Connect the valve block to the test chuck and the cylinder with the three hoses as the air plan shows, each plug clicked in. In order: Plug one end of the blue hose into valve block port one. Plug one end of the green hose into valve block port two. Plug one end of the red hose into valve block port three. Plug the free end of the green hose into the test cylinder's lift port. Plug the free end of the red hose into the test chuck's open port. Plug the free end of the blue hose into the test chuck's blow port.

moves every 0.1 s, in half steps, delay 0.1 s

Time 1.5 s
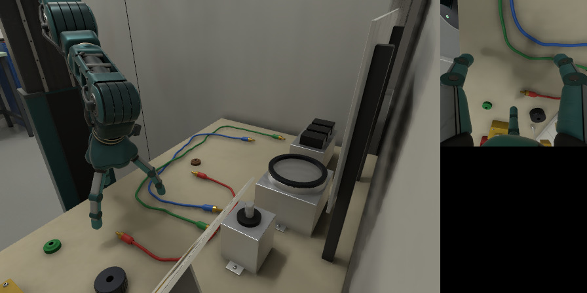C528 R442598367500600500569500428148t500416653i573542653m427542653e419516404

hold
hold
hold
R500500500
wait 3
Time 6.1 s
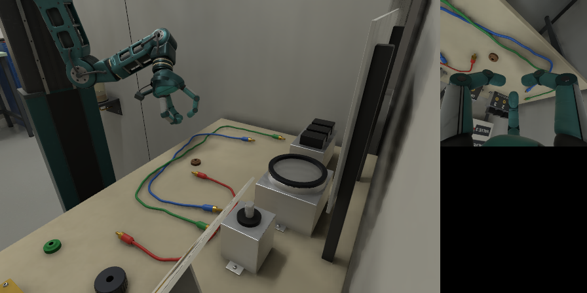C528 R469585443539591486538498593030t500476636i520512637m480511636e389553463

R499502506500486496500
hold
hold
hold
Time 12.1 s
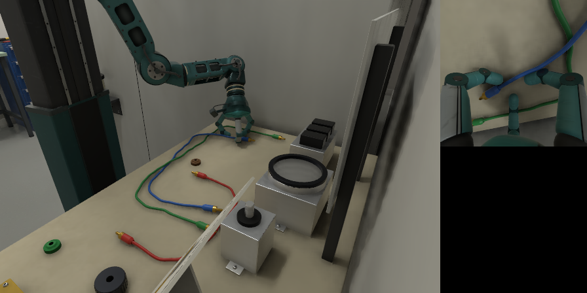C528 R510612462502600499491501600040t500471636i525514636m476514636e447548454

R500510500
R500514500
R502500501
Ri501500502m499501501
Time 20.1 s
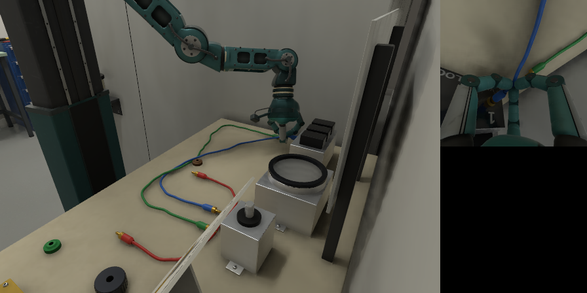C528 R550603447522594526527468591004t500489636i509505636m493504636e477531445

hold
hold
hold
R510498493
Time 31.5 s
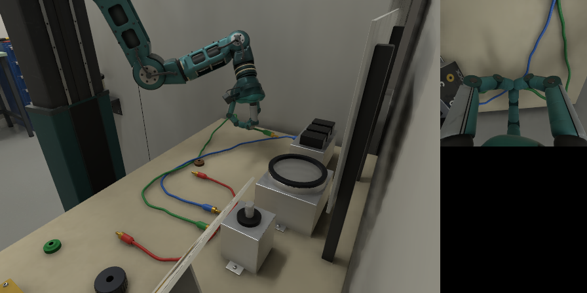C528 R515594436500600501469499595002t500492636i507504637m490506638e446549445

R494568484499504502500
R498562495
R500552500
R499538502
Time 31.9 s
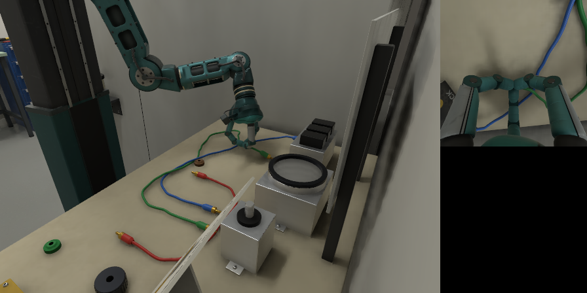C528 R515606434499600500471499596002t500492636i507504637m490506638e444550445

R499526502
R500516500
R500508500
hold
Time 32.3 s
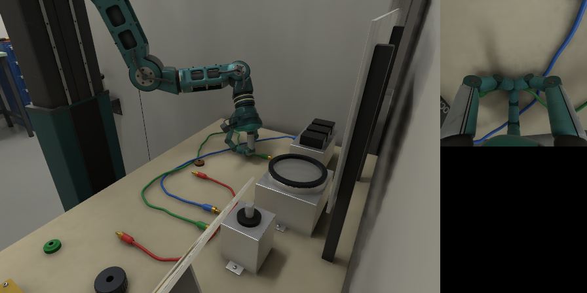C528 R515611434499600500471500596002t500492636i507504637m490506638e444550445

hold
hold
hold
hold
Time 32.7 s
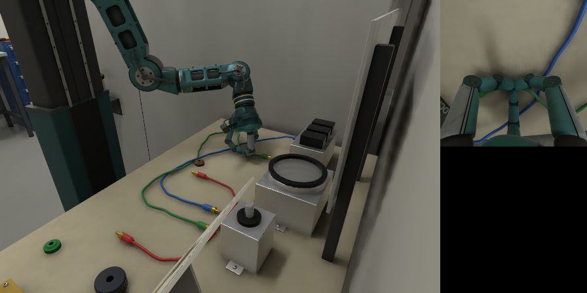C528 R515611434499600500471500596002t500492636i507504637m490506638e444550445

Rt500511490i482490483m520488482
Rt500502495i493496491m509495490
Rt500491500i507504498m496502497
R500496500t500488501i511507500m492505499
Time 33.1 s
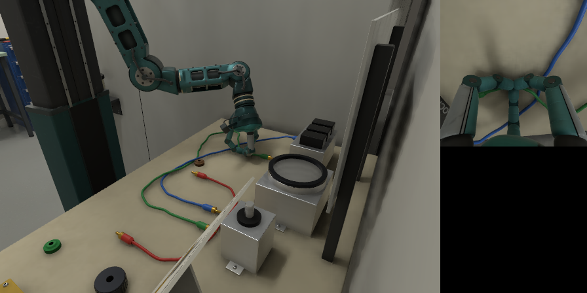C528 R515611434499600500471500596004t500490634i508504635m489506636e444550445

R500488500t500487503i513507502m491505501
R500478500t500497502i504502502m496502502
R502466501500504500500t500495500i504502500m495503500
R504460500500510500500t500492501i507504500m492504500
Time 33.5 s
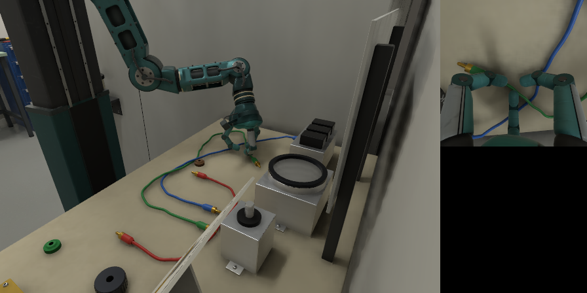C528 R515607434499600500472500596025t500479637i517510637m482511637e444550445

R511462501499518497500m493504500
R515470500499526497500t500495500
R518486499499528497500
R518502499500528500500t500500499
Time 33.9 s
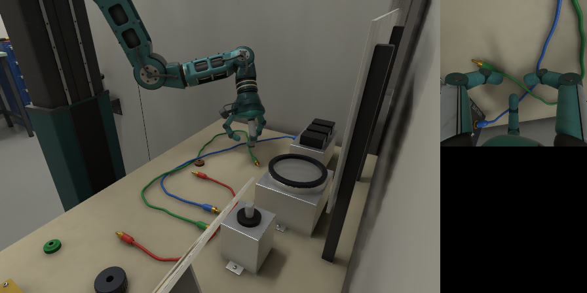C528 R517601434501600500488501599041t500471637i524514637m475514637e449548445

R516514499500524500500
R512522499500520500500
R506524501498514499500
R503522499499508497500
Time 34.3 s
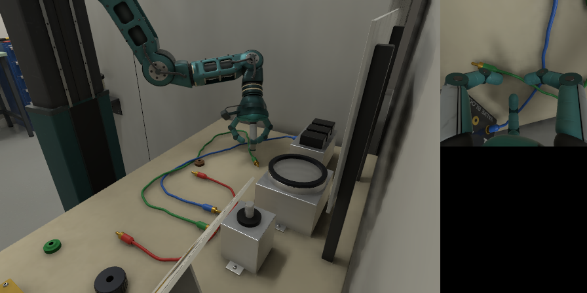C528 R520605434501600499503501600041t500471636i525514637m475515637e454546446

R500516500501504498500
R500508500
R500502500
hold
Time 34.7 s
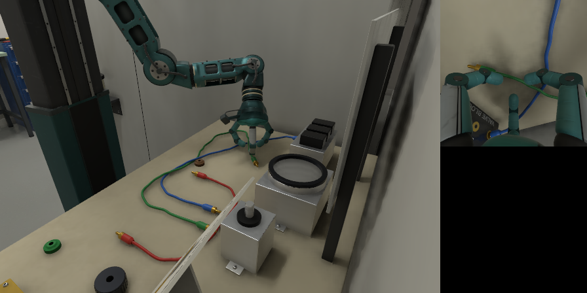C528 R520607434502600499505501600041t500471636i525514637m475515637e454546446

hold
hold
hold
hold
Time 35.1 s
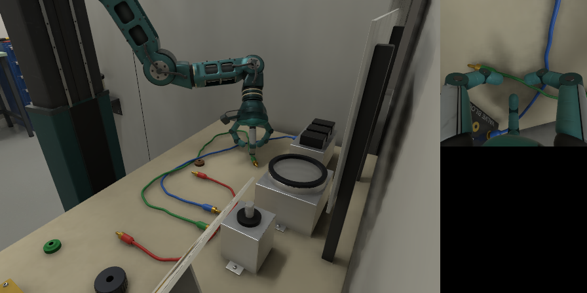C528 R520607434502600499505501600041t500471636i525514637m475515637e454546446

hold
hold
hold
hold
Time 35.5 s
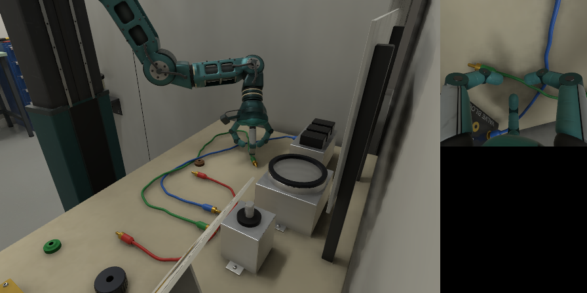C528 R520607434502600499505501600041t500471636i525514637m475515637e454546446

hold
hold
hold
hold
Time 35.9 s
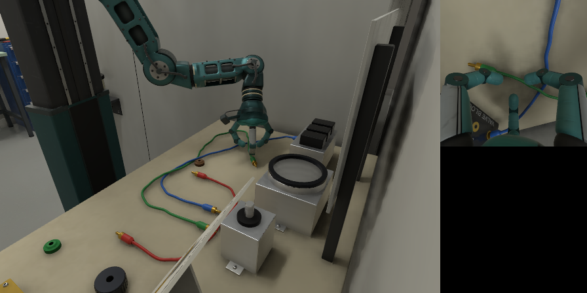C528 R520607434502600499505501600041t500471636i525514637m475515637e454546446

hold
hold
hold
hold
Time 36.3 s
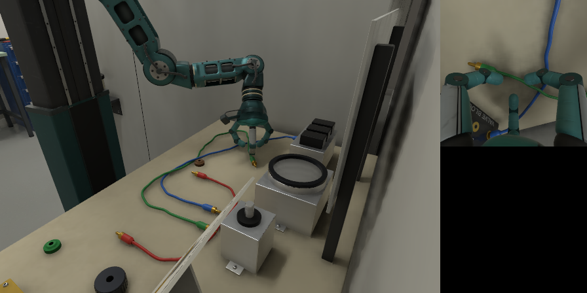C528 R520607434502600499505501600041t500471636i525514637m475515637e454546446

hold
hold
hold
hold
hold
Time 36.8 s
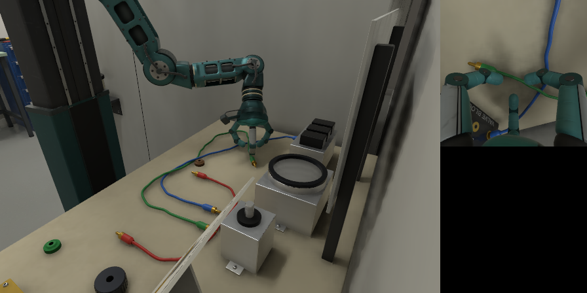C528 R520607434502600499505501600041t500471636i525514637m475515637e454546446

hold
hold
R501498498500506500500
R503494499499514502500
R503494497499524502500
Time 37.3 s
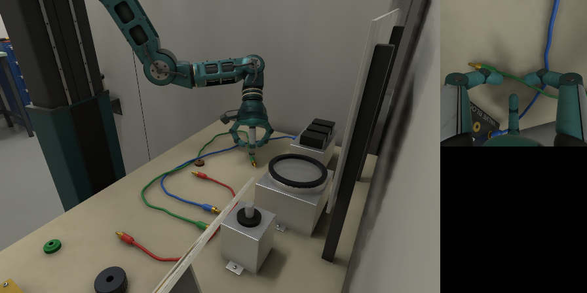C528 R520606434501600499510501599041t500471636i525514637m475515637e456545446

R506498496500530500500
R504500495500534500500
R503500497499536502500
R503500497501536503500
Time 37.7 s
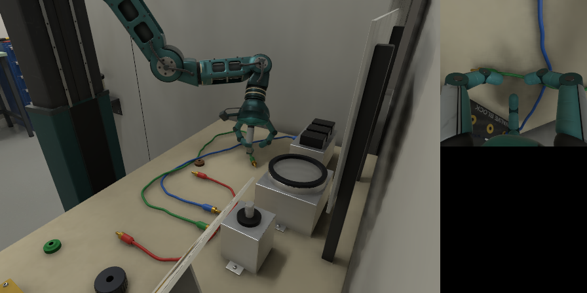C528 R521606433501600498534501594041t500471636i525514637m475515637e461542446

R504500495501534503500
R504500495499534502500
R502502496499534502500
R502506496502534501500
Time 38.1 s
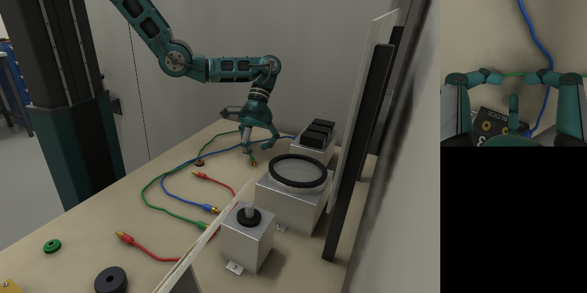C528 R522606432499600498554502584041t500471636i525514637m475515637e466540445

R502508495502532501500
R502510495499532502500
R503510497499532502500
R502510496499530502500
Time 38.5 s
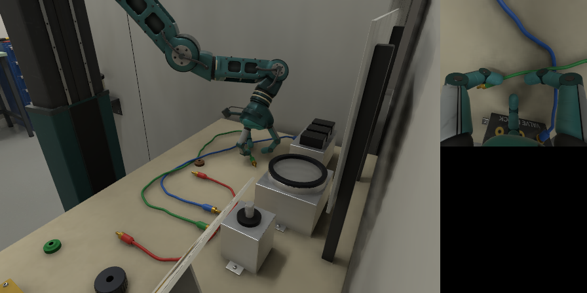C528 R522609431498600499575502566041t500471636i525514637m475515637e473535443

R502508496500528500500
R501508498502518501500
R500508500502508501500
R500508500
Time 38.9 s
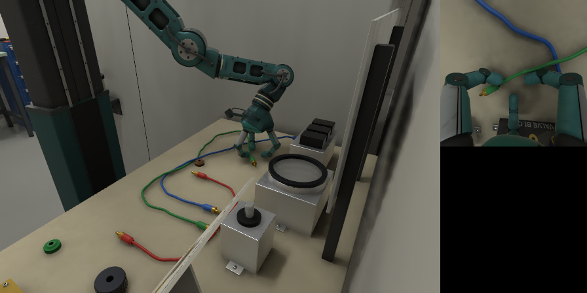C528 R523610431497600499584503554041t500471636i525514637m475515637e477532442

R498508499
R500508500
R500508500
R500506500
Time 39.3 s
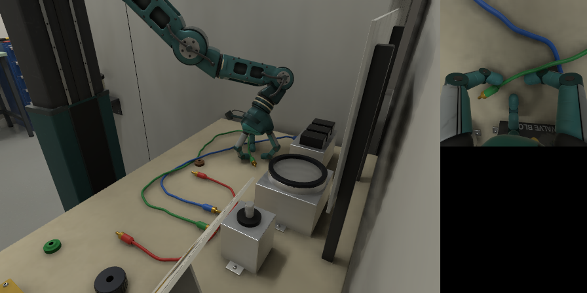C528 R523612431497600499584503554041t500471636i524514637m475514636e477531442

hold
hold
Rt500504500i497499500m502499500
Rt500505500i496498500m504498500
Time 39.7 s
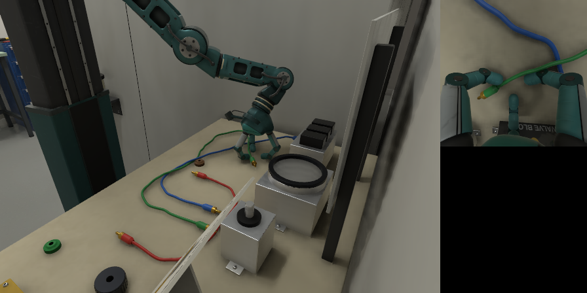C528 R523612431498600500584502554039t500472636i524514636m476514636e477531442

hold
Rt500503500i496498501m503498501
Rt500503500i496498501m503498501
R498504499t500503500i496498501m503498501
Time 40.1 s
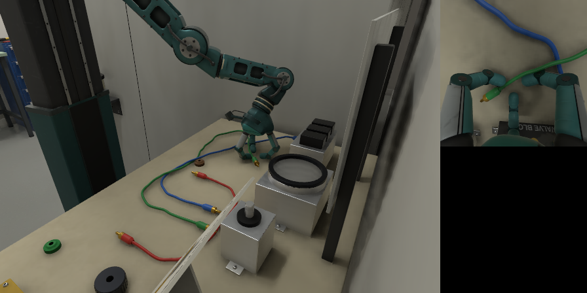C528 R523612431498600500584502554029t500477636i519511636m480512636e478531442

R498506499t500503500i496498500m504498501
Rt500503500i496498500m504498501
Rt500503500i496498501m503498501
Rt500504500i496498501m503498501
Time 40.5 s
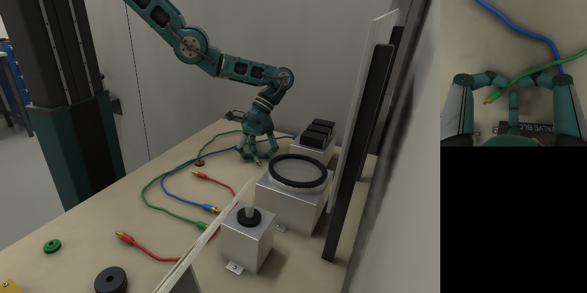C528 R523612431498600499584502554021t500480636i516509636m484509636e478530442

Rt500504500i496498501m503498501
Rt500504501i496498501m504498501
Rt500504500i496498500
R501500498500500500500t500504500i496498500m504498500
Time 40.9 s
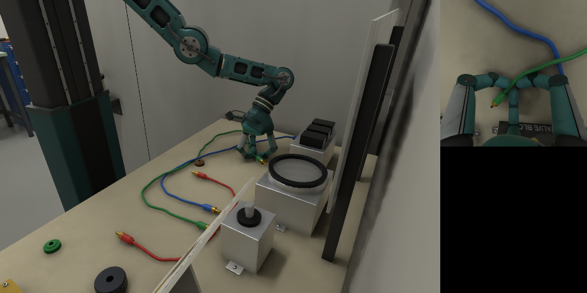C528 R523612431498600500584502554011t500485637i512507636m488507636e478530442

Rt500505500i496498500m504498500
R500502500t500505500i495497500m504498500
Rt500500499i499500499m505497499
R500504500t500503498i497498498m503498498
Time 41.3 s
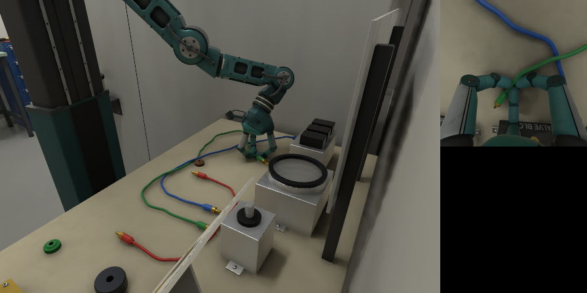C528 R523612431498600500584502554008t500487638i511506638m490506638e478531442

Rt500504497i495497497m504498497
Rt500506497i493496496m506497496
Rt500512492i486492489m513493489
Rt500517488i480489482m519489482
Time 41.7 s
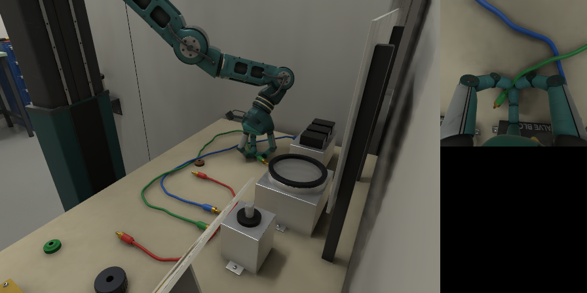C528 R523612431498600500584502554006t500488637i510506637m491505636e478531442

Rt500516488i480488482m519489482
hold
hold
hold
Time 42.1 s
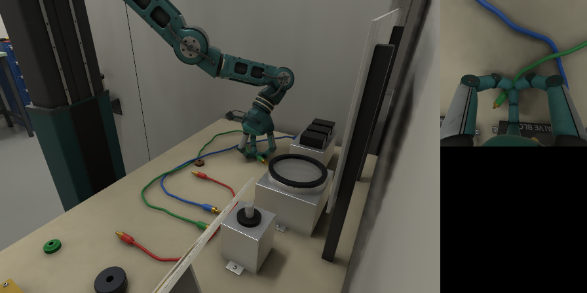C528 R523612431498600499584502554005t500489636i509505636m492505636e478530442

R500496500
R500490500
R502484501501496507500
R504480502502492514500
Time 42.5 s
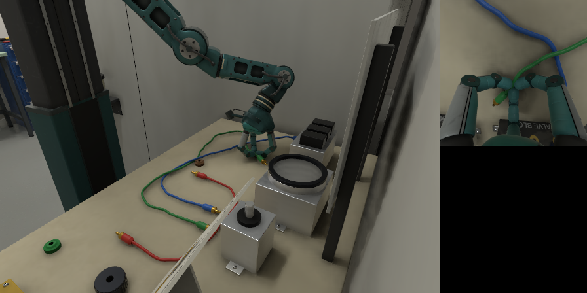C528 R523611431497600500584503555005t500489636i509505636m492505636e477531442

R509470504504486515500
R513464510506478516500
R513466515505472513500
R514470522503468508500
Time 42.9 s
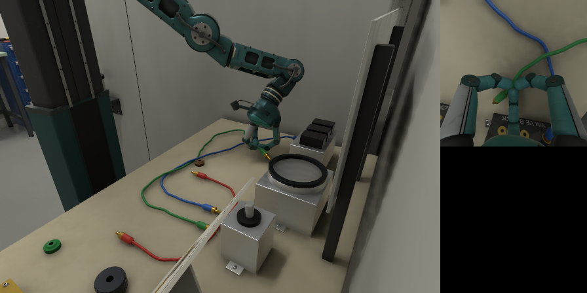C528 R525603433485599502573510567004t500489636i509505636m492505636e487521443

R513480526501468503500
R514486528497470497500
R514498526497474488500
R514506522497480479500
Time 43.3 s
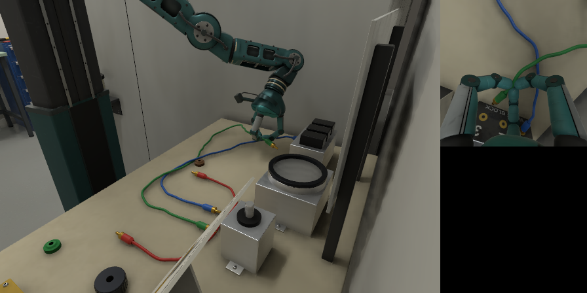C528 R528600438487599498557509582004t500489636i509505636m492505636e483525448

R510508516499488478500
R507506510501494478500
R509508504501496483500
R508510501
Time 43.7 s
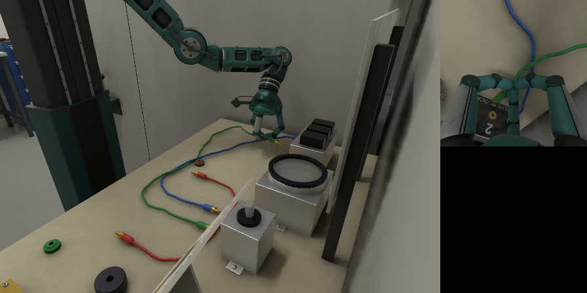C528 R530602441501600497553502585004t500489636i509505636m492505636e476532449

R507510499500500496500
R505506498
R503502499
R500500500
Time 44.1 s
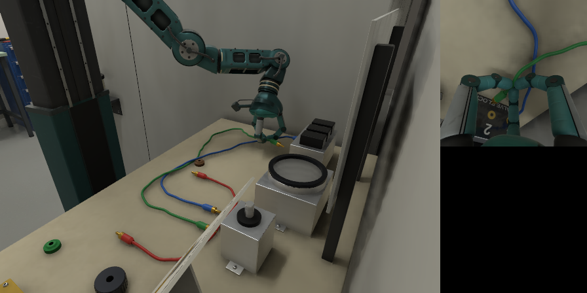C528 R532603440504600497552500585004t500489636i509505636m492505636e474533449

hold
hold
hold
hold
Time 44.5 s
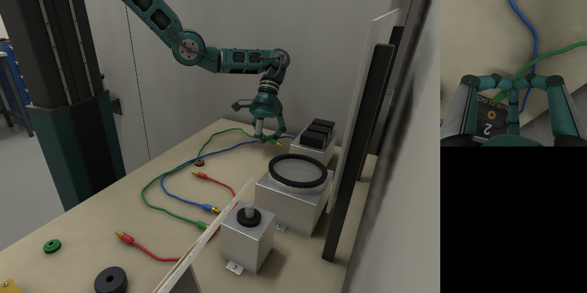C528 R532604440504600497552500585004t500489636i509505636m492505636e474533449

hold
R505498498500498500500
R508498497500496500500
R511496496500496500500
R511496496500496500500
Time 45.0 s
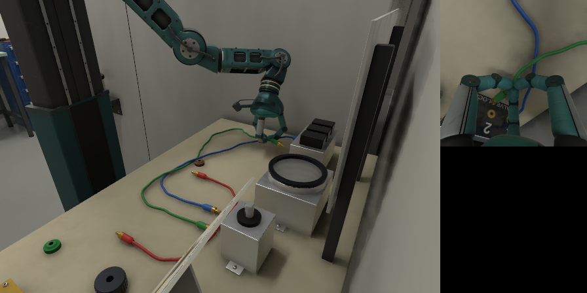C528 R533603440504600497551500586004t500489636i509505636m492505636e475532449

R511496496498496499500
R508498497498496499500
R510498498499494497500
R511498496499494497500t500515488
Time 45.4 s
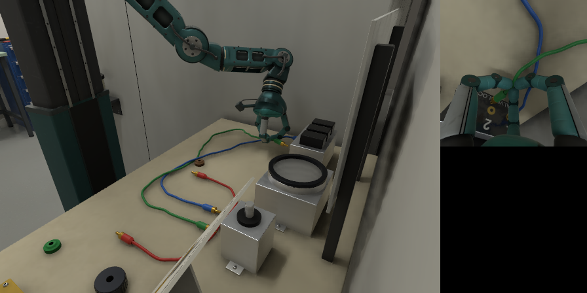C528 R535603439505600496548501588004t500489636i509505636m492505636e477531449

R509498495500494500500
R511498494500494500500
R511498494498494499500
R509498495498492499500
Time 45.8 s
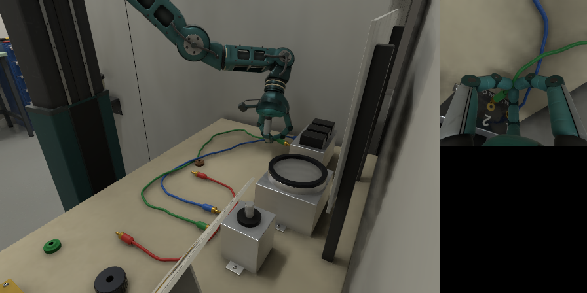C528 R538602438506600496544501590004t500489636i509505636m492505636e479529449

R506500496499492497500
R507502494499494497500
R506504496
R508506497
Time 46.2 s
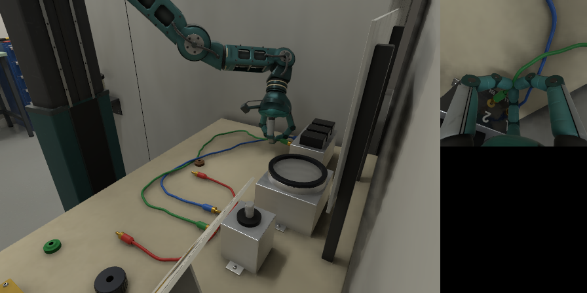C528 R539603437507600496540501592004t500489636i509505636m492505636e479529449

R508506497
R510504498
R507506499
R507504499
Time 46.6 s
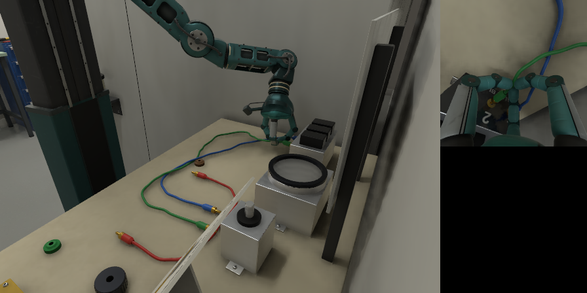C528 R541604437507600496540501592004t500489636i509505636m492505636e481527449

R508502497
R510498493
R511496490
R512494488
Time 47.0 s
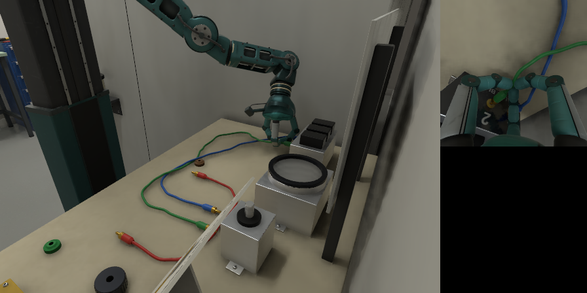C528 R542604436507600496540501592004t500489636i509505636m492505636e484523449

R511494490
hold
hold
R511498494496500494500
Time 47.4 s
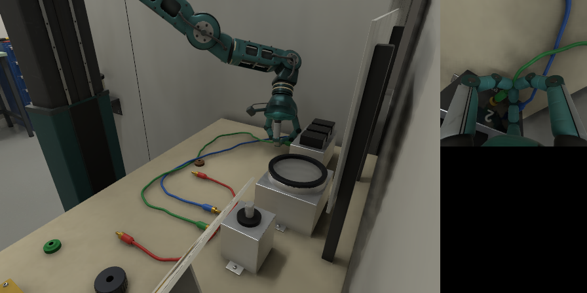C528 R543604435507600496540501592004t500489636i509505636m492505636e485522448

R516498490494500489500
R521498488491500485500
R522496486491500487500
R526494486492500488500
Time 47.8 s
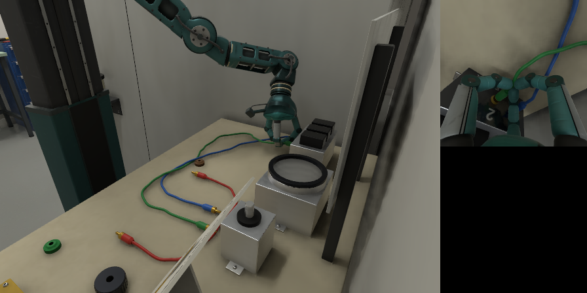C528 R544604435513599491540503592004t500489636i509505636m492505635e482526449

R528496482496500489500
R529496480
R529492480
R528490482
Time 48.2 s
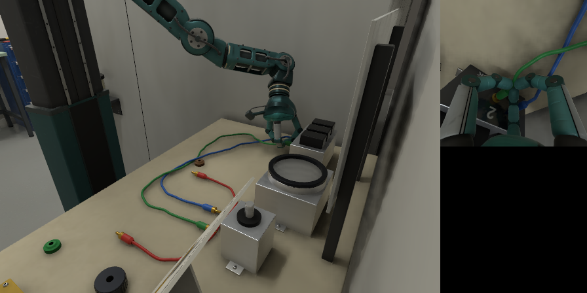C528 R545605434517598488540504592003t500489636i509505636m492504635e482526449

R529490480
R531490481
R530490483
R518492490499500497500
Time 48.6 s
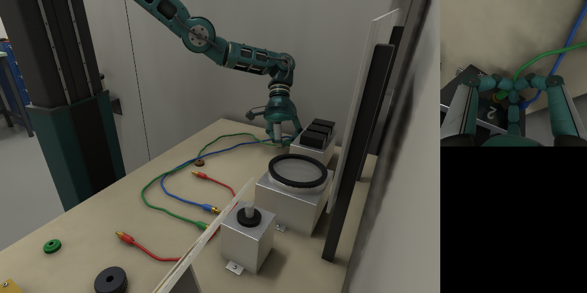C528 R546605434517598488540504592003t500490636i509505636m492505635e483525449

R506490496
R500490500
R496492505
R494494504
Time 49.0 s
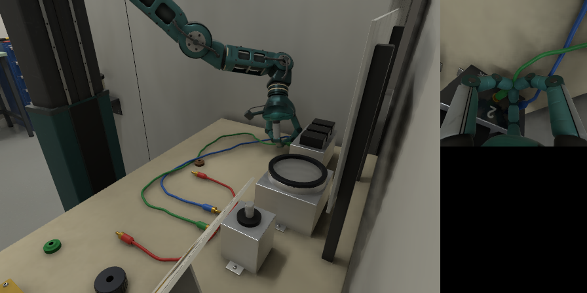C528 R545604434518598488540504591003t500490636i509505636m492505636e479529450

R494494504
R495496506
hold
hold
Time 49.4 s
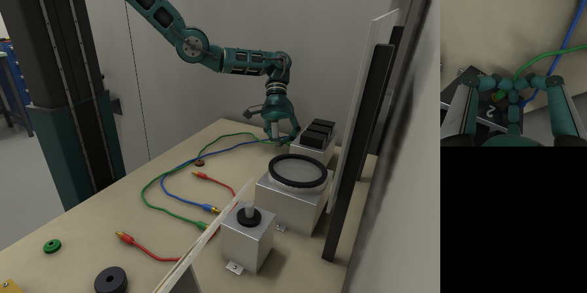C528 R544604435519597488540504591003t500490636i509505636m492505636e477531450

hold
R501498503t500513490i483490485m517490485
R504498502t500504495i492496492m507496492
R504496502t500495499i504502499m496503499
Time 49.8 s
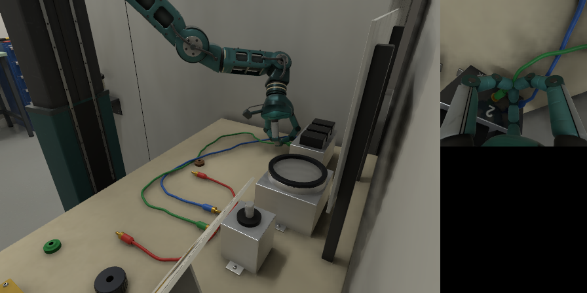C528 R544604435518598488540504591004t500489636i509505636m492505636e478530450

R502492501t500498500i502501500m497502500
R499484502t500493501i508505502m491505501
R497480503t500496501i506503502m495503502
R494480499502508501500t500493500i507504501m494504501
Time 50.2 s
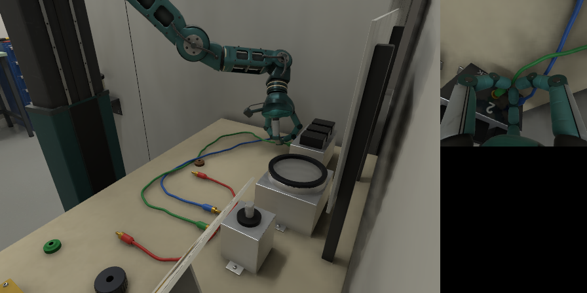C528 R544601436519597488540504592016t500483636i514508636m486508636e476531450

R493482492503518499500t500496500
R485480480504528495500t500498500i502501500
R474478466504536491500
R460482444505540480500
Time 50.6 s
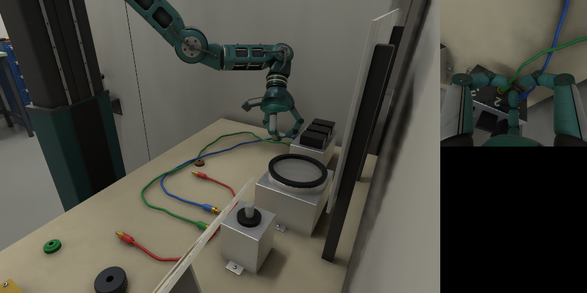C528 R542597433519597487554501584026t500479637i518511637m482511637e474534448

R446488429504544471500
R438494423507546466500
R438496423508546464500
R439496426507546466500
